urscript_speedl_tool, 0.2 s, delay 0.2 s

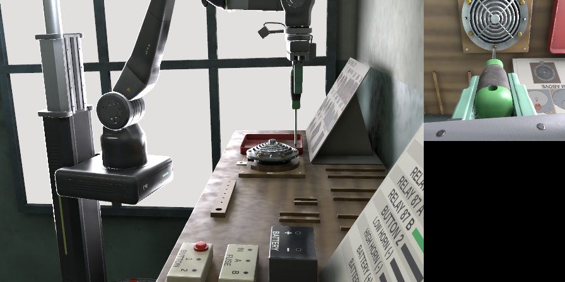R 216 157 1225, 0 100 0, 8 0 100, 31. Base. Camera 378, -1 23 97, 100 4 0

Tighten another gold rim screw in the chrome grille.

speedl(in_tool([0.003, 0.005, -0.002, 0.00, -0.02, -2.03]), a=5)
rq_move(205)
set_base([0.000, 0.000, 0.00])
